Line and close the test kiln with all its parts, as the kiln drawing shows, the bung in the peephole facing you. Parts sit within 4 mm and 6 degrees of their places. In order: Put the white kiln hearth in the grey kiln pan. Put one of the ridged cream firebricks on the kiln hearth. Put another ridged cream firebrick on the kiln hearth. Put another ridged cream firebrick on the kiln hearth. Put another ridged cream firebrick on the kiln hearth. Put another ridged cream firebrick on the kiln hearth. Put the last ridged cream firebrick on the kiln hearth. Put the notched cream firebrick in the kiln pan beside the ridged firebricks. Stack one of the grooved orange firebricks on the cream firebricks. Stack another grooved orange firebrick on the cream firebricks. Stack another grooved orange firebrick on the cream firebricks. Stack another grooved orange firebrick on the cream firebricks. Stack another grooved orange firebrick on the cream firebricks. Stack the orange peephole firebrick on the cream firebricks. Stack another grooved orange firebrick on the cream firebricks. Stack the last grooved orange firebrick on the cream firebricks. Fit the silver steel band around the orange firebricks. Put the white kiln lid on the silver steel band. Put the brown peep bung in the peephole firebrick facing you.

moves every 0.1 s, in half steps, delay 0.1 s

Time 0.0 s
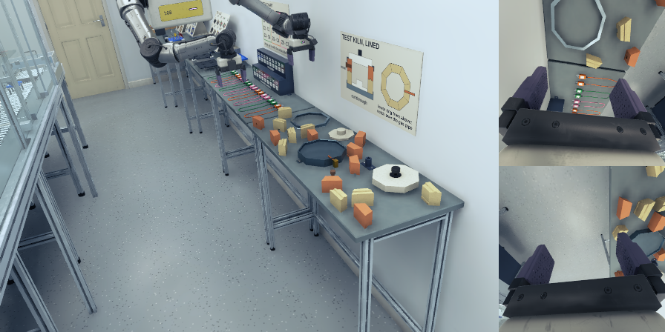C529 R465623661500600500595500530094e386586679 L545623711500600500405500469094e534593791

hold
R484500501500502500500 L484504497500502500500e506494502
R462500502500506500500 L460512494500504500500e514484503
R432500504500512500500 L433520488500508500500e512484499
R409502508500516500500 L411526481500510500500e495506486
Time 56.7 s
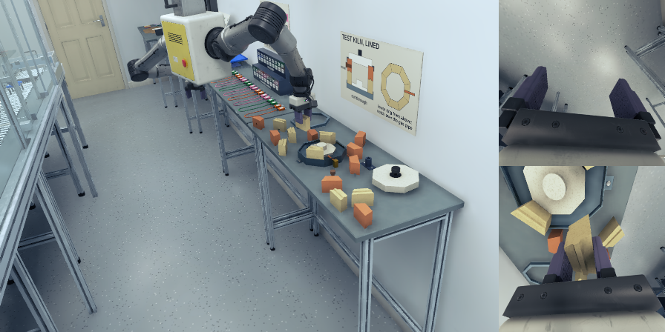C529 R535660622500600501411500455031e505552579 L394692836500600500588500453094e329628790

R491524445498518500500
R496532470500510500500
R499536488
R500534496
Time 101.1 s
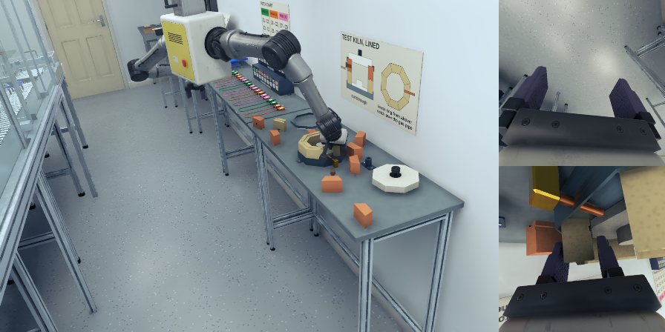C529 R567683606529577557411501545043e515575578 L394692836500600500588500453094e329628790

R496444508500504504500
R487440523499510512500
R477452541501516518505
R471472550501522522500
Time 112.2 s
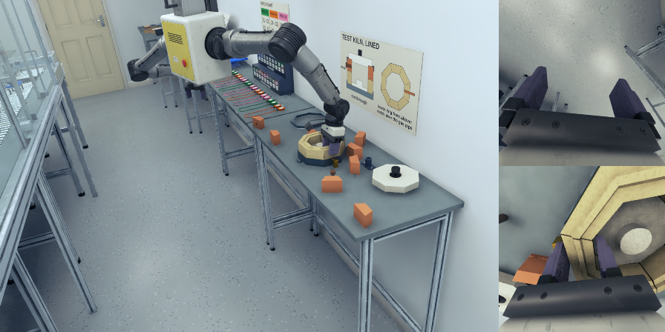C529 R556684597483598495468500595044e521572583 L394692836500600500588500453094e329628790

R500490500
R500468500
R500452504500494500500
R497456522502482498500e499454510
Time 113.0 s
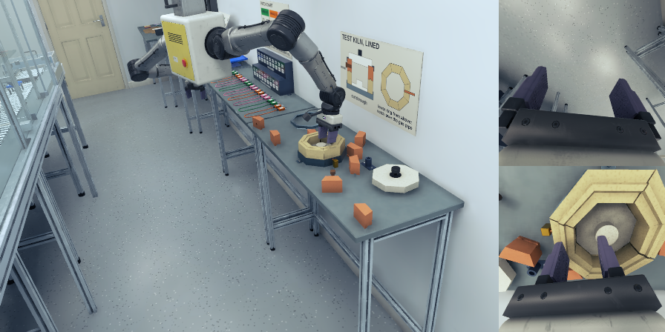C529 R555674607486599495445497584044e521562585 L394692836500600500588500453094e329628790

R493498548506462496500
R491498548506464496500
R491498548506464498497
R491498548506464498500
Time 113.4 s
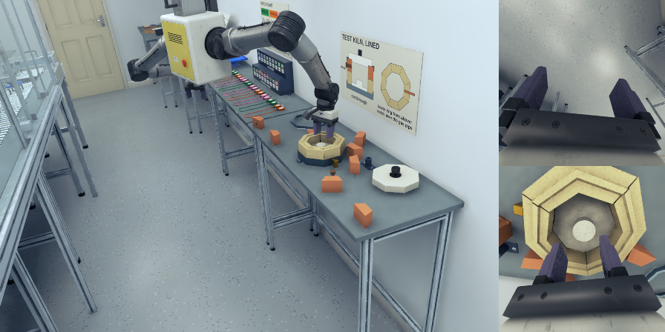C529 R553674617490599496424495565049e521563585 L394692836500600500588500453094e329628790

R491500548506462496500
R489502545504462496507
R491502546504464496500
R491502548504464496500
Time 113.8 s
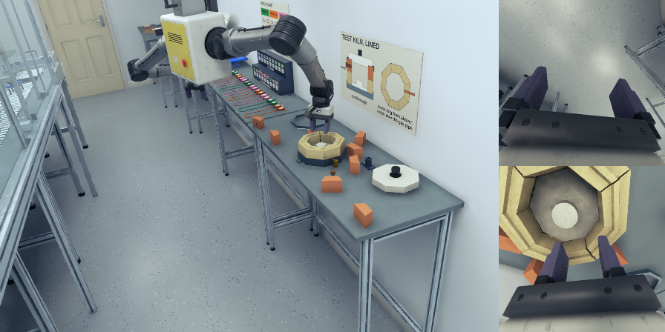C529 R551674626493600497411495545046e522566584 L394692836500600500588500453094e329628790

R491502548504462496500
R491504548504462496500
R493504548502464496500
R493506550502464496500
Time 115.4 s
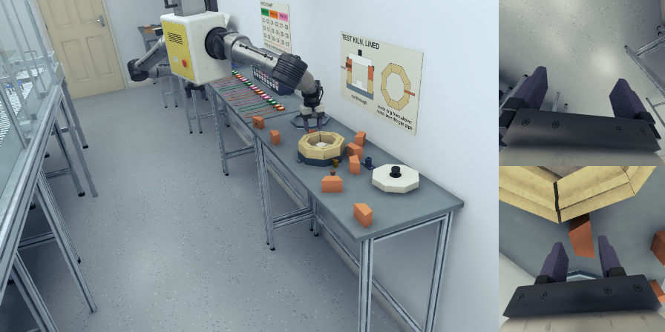C529 R548683649500600500401500485046e521597583 L394692836500600500588500453094e329628790

R500534502500500500491
R500530500
R500520500
R500510498
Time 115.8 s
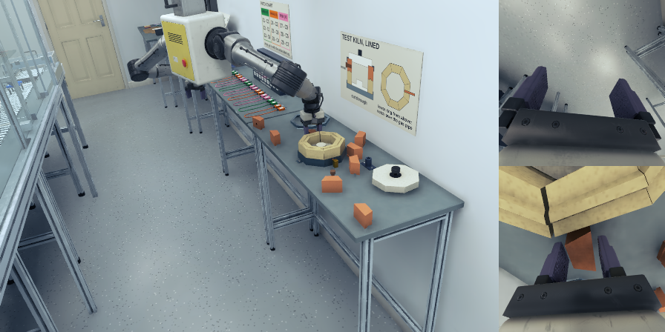C529 R548688649500600500401500485041e520602583 L394692836500600500588500453094e329628790

hold
hold
R500500500500500500485
hold
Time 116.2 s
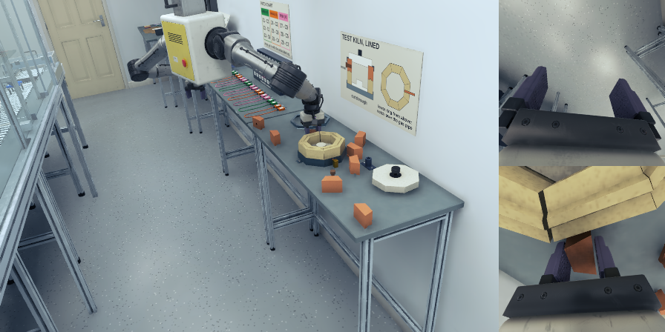C529 R548689649500600500401500485033e520603583 L394692836500600500588500453094e329628790

hold
hold
R500494500
R500474500
R500448500
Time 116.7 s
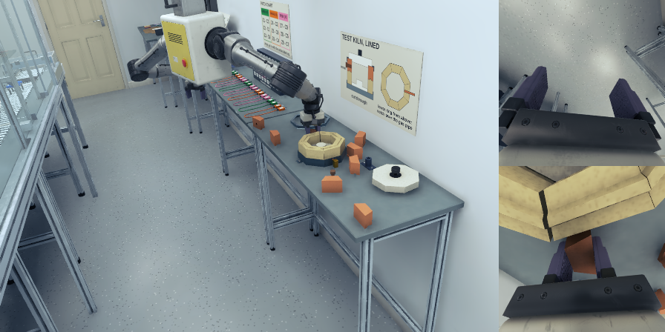C529 R547688649500600500401500485031e520602583 L394692836500600500588500453094e329628790

R502424496
R500414494502496500500
R499428490502494500500
R499452486500492502500
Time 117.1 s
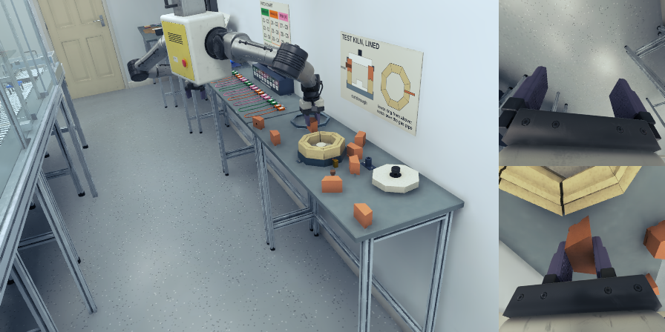C529 R547671648501600500401501483031e522582583 L394692836500600500588500453094e329628790

R499476490500494502500
hold
hold
hold
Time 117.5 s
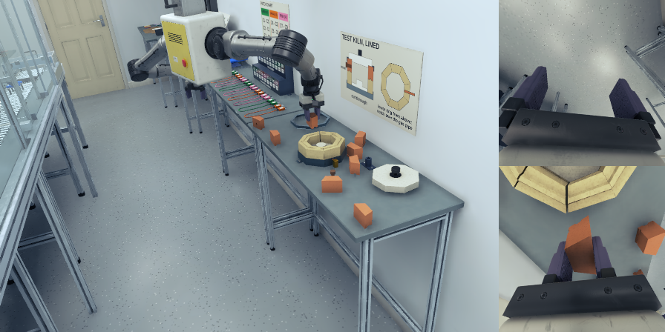C529 R547668646500600500402500480031e522576583 L394692836500600500588500453094e329628790

R499492484500492500500
R496482468500482500500
R497480452500474500500
R496486440500468500500
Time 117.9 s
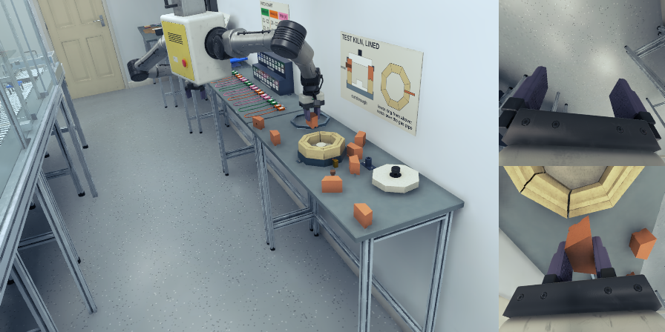C529 R547666642500600500404500472031e522569584 L394692836500600500588500453094e329628790

R496490434500464500500
R496490432500464500500
R496492432500464500500
R496496432500464500500
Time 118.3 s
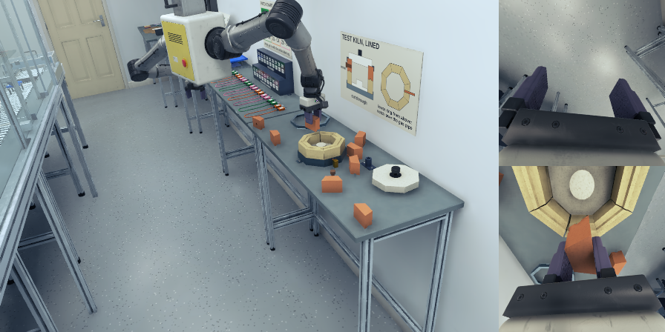C529 R546664628500600501415500448031e520553587 L394692836500600500588500453094e329628790

R496498434498464500500
R496500434498464500500
R494500434500464500500
R492500435500464500500
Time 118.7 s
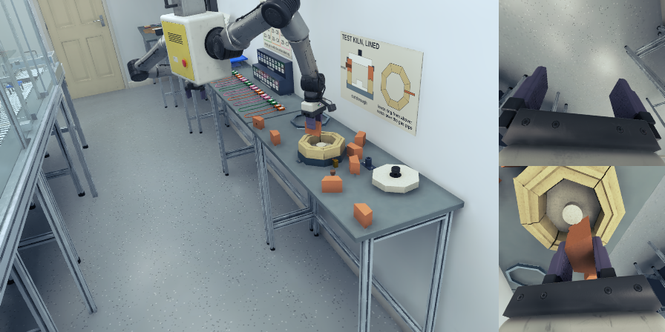C529 R545664614500600500432500427031e518544590 L394692836500600500588500453094e329628790

R494500439500466500500
R495504446500470500500
R499508458500476500500
R498510472498482500500
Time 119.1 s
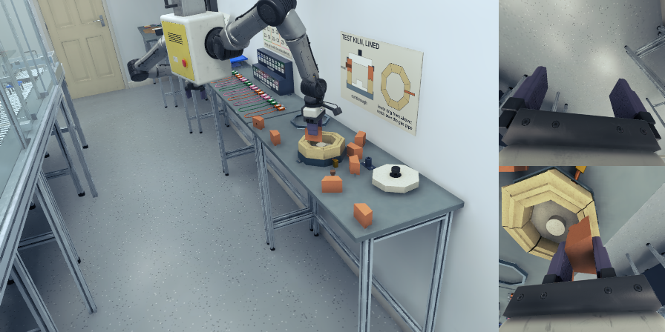C529 R544664601500600501450500413031e515542589 L394692836500600500588500453094e329628790

R499506486
hold
R500500498
hold
R500502500
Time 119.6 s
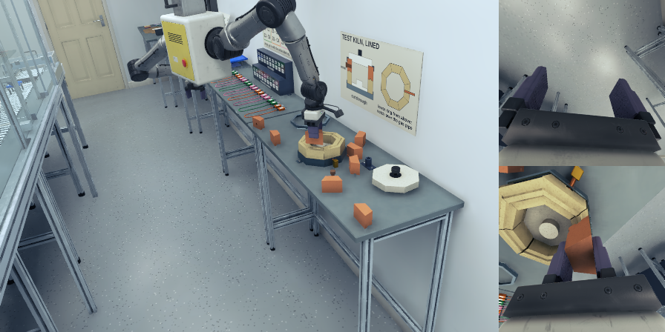C529 R543665599500600500455500411031e514544588 L394692836500600500588500453094e329628790

R500514500502500500500
R500526500
R500526500
R502518500
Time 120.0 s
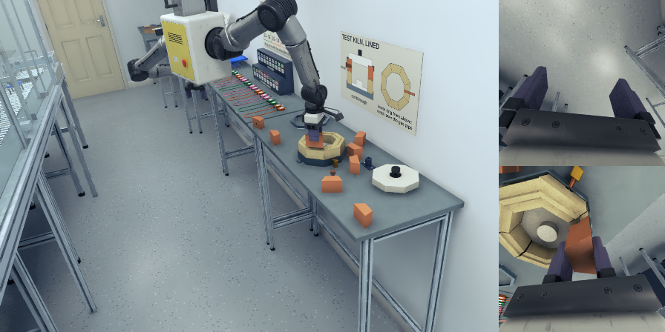C529 R543669599500600501455500410031e515546587 L394692836500600500588500453094e329628790

R502514500
R500510500
R500506500
R500502500
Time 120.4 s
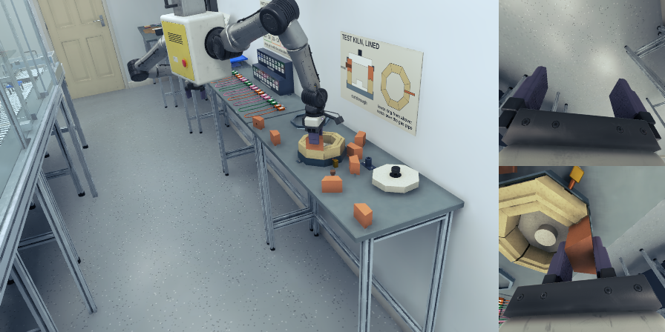C529 R544672599500600500455500411031e516549586 L394692836500600500588500453094e329628790

hold
hold
R500502500500498500514
R500502500500498500512
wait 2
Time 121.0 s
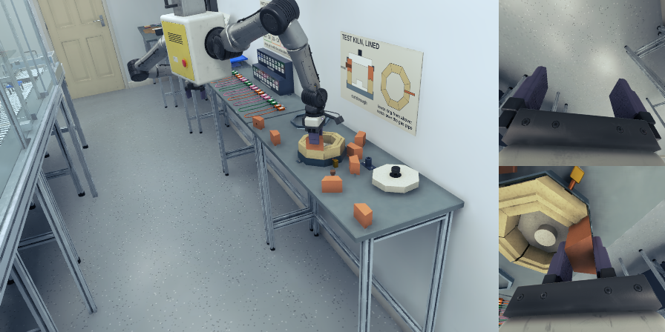C529 R544672598500600500456500410031e516549586 L394692836500600500588500453094e329628790

hold
hold
R498488500
R498466502
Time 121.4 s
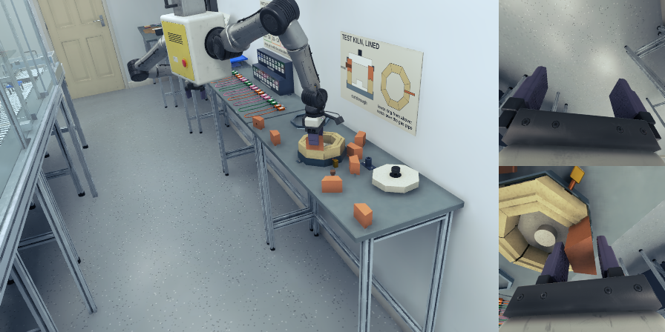C529 R543671599500600500456500410043e516549586 L394692836500600500588500453094e329628790

R505452482496506500500e485456513
R513456447488514497500
R519472417482520495505
R522490403480524493500
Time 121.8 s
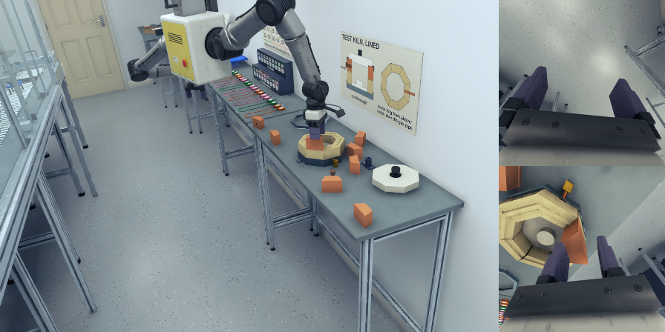C529 R545663591501600495450496413043e514542589 L394692836500600500588500453094e329628790

R520504395479524491500
R521512393477524489500e526518508
R521514391477526489500e530524506
R523514393479526487500e526532502
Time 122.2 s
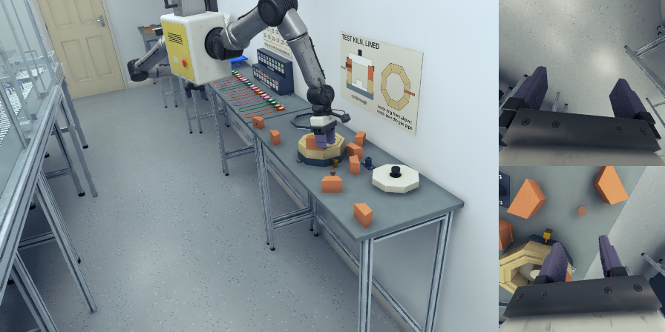C529 R550664569506597478435487425048e516543589 L394692836500600500588500453094e329628790

R525514393479524487500e522538497
R524516395479522485500e520542495
R526516397479522485500
R526516397479524483503
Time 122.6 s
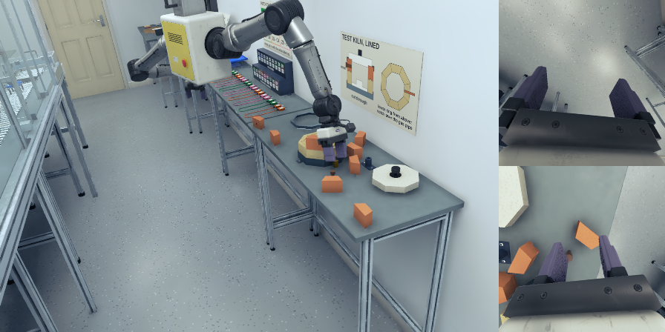C529 R555667547510592463421485440048e520551588 L394692836500600500588500453094e329628790

R524516395479524481500
R524516395479522481500
R522516397479520481500
R524514397479520479494
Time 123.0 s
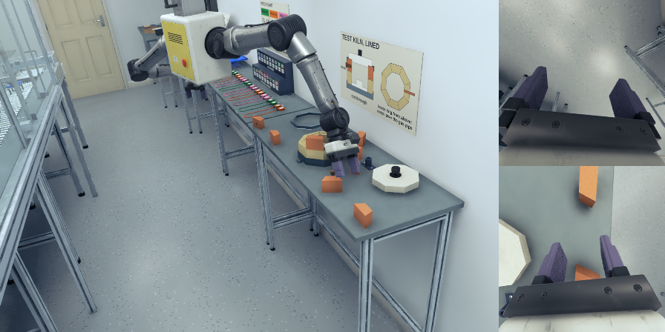C529 R560671522515583446410489458051e521567584 L394692836500600500588500453094e329628790

R522516401481520479500
R520518409483518481500
R515520427485514483500
R509522446489508487500
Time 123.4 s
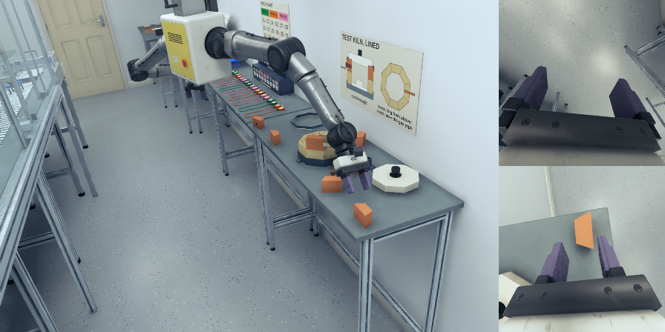C529 R564674503517573434404497472045e518585580 L394692836500600500588500453094e329628790

R506516466493504492500
hold
R502502496
R502502500500500500500
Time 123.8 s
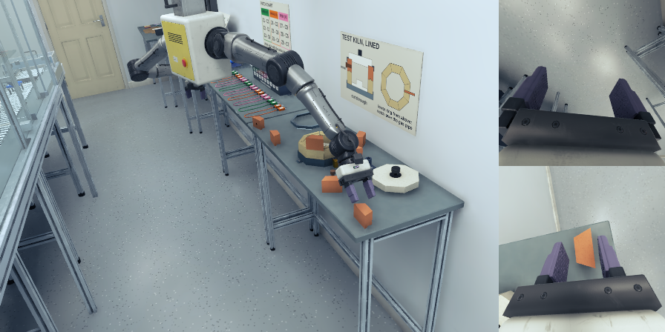C529 R565676499519571432404500473045e517592580 L394692836500600500588500453094e329628790

hold
hold
R500514498500502500500
R500528496
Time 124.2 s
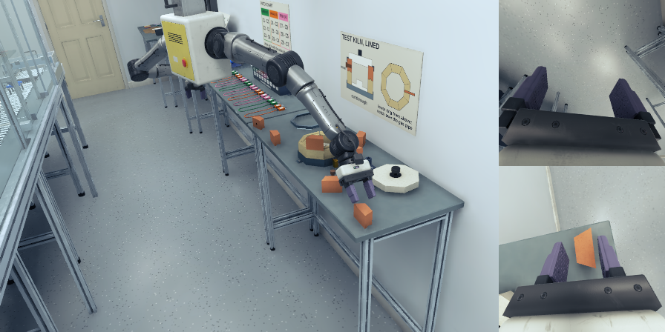C529 R565677499519571432404500474045e517592580 L394692836500600500588500453094e329628790

R498542498
R498544500500500500491
R498538500
R500526500
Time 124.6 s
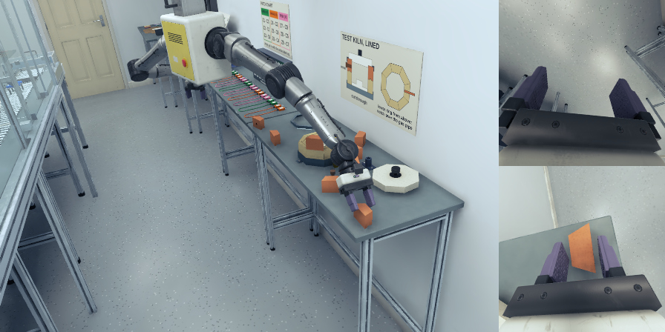C529 R565686499518571432403500475043e515605581 L394692836500600500588500453094e329628790

hold
hold
hold
R502500500500500500485
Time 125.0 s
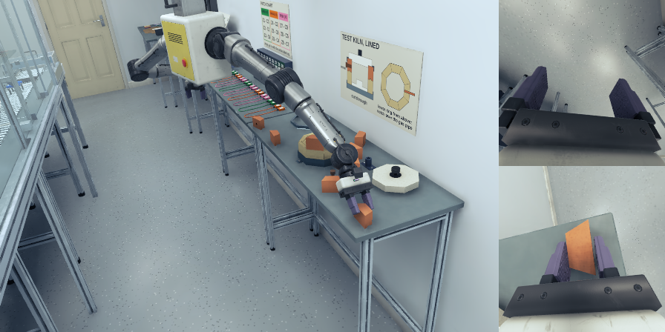C529 R565688499518571432403500474036e515607581 L394692836500600500588500453094e329628790

hold
R500502500
hold
R500498500
R500476502
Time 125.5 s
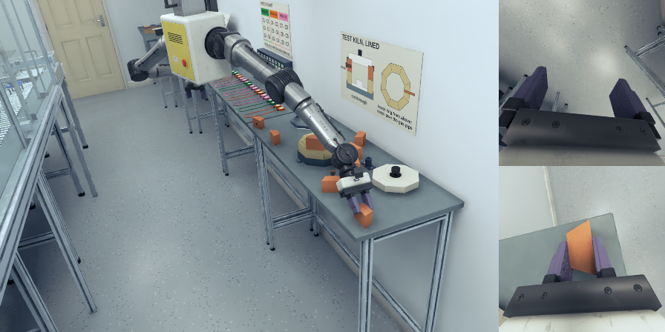C529 R565687499518571432403500475031e515607581 L394692836500600500588500453094e329628790

R498448502
R500430508502504498500
R499434518506508496500
R498456526508510496500
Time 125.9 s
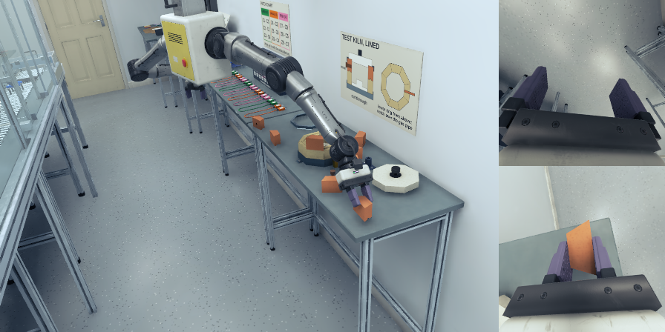C529 R565679499518571432403501475031e517594580 L394692836500600500588500453094e329628790

R496480526510510499500
R497494516506508498500
hold
hold
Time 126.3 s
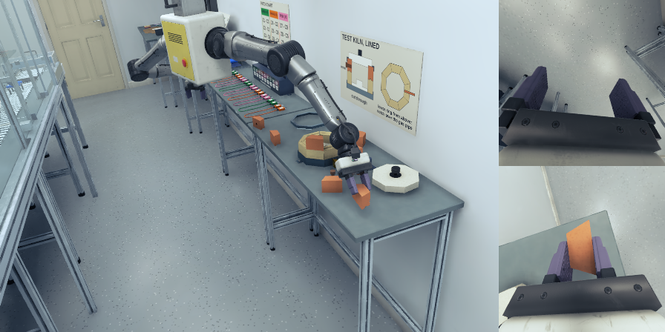C529 R564673504515574435402504482031e519583580 L394692836500600500588500453094e329628790

hold
R501480512504506498500
R500462528508512496500
R499458548514520495500
